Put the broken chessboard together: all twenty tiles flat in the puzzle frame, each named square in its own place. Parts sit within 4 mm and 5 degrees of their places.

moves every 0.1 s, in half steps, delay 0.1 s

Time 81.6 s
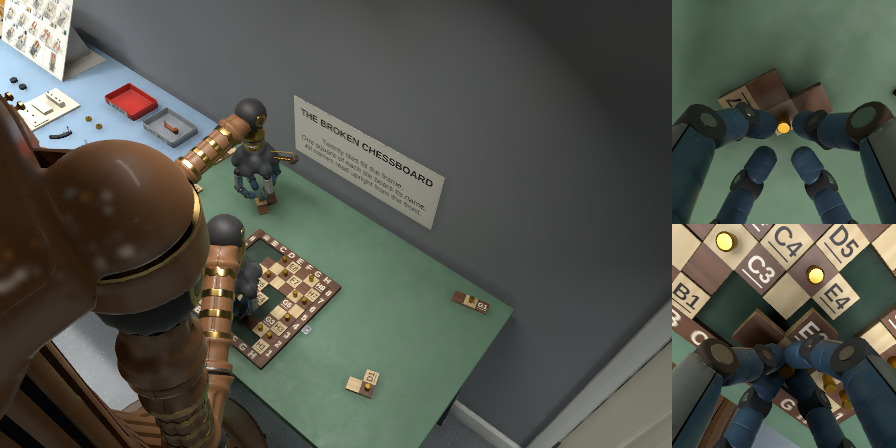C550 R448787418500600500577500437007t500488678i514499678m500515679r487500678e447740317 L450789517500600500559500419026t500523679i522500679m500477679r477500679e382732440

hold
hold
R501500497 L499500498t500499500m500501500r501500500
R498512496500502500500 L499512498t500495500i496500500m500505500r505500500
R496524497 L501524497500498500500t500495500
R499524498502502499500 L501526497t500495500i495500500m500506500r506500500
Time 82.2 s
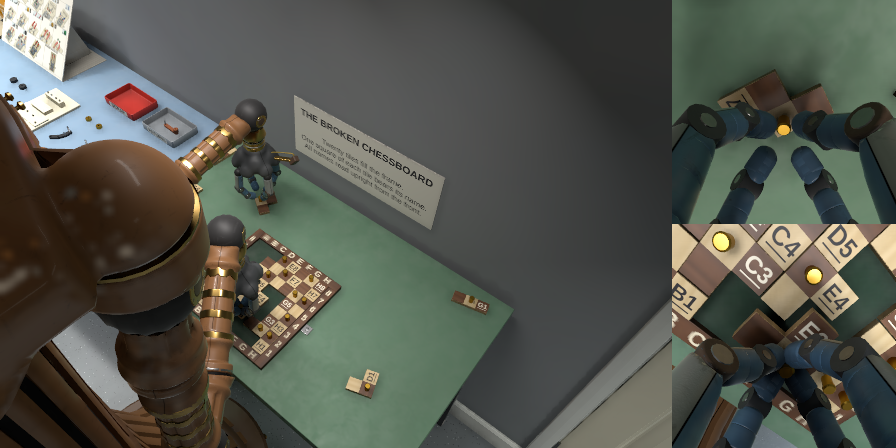C550 R448789418500600499577500436007t500488678i514499678m500515679r487500678e447739316 L450791517500600500559500420022t500520679i521500679m500479679r479500679e382732439

R499518498 L499522498t500495500i495500500m500506500r506500500
R500514500 L499514498t500495500i495500500m500506500r506500500
R501510502 L499508498t500495500i495500500m500506499r506500499
R501508502 Lt500500499i497500500m500502499r502500499
R500508500501498502500 L499500498t500495497i493500496m500509495r508500495
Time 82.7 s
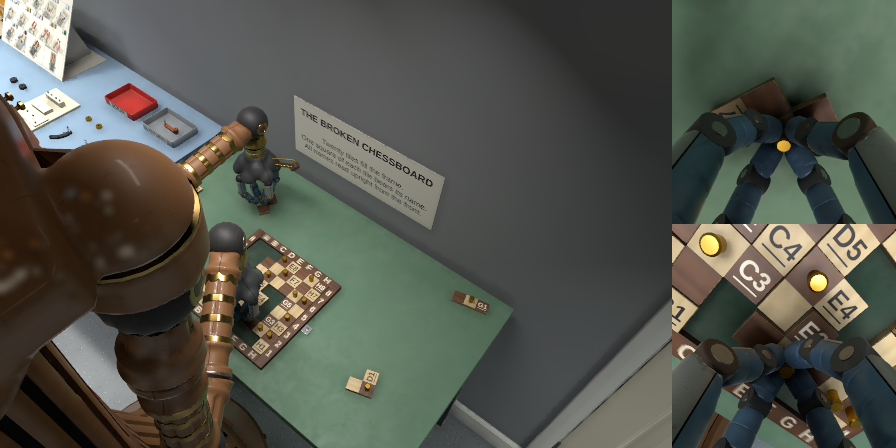C550 R448794419500600500577500436007t500488678i514499678m500515679r487500678e447739315 L451795517500600500560500420010t500515680i515500680m500485680r485500680e382732439

Lt500490494i487500491m500515491r514500491
R501500497500500500500 Lt500486492i482500488m500519488r519500488
Lm500518489r518500489
Lt500488493i483500490r517500490
Rt500508496i486501492m501487493r512501493 L499496498
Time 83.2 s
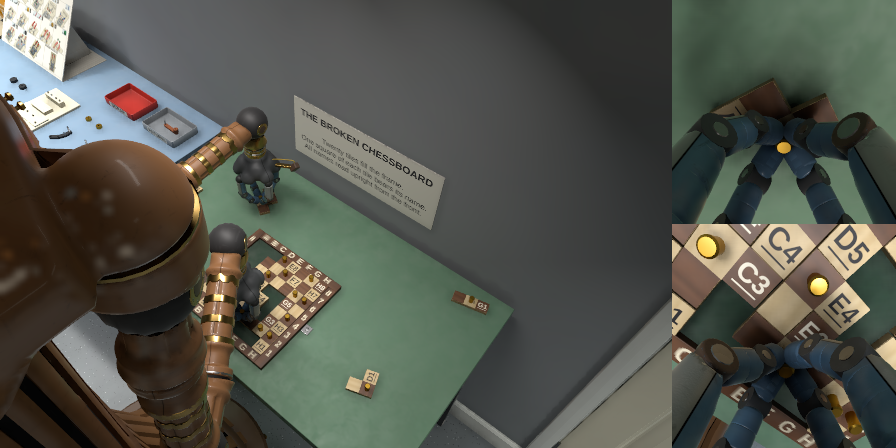C550 R449794419500600500577500436007t500488678i514499678m500514679r487500678e447739315 L451796517500600500560500420007t500514678i514500678m500487678r487500678e382732439

R499500498t500503499i495500498m500495498r504500498 L499486498
R499498498t500499500i501500500m500501500r499500500 L499476498
Rt500499500i501500500m500501500r499500500 L499464494500502500500
R499498498t500498499i502500499m500502499r498500499 L499458489500506500500
R499496498t500498499i502500499m500502499r498500499 L499462480500510500500
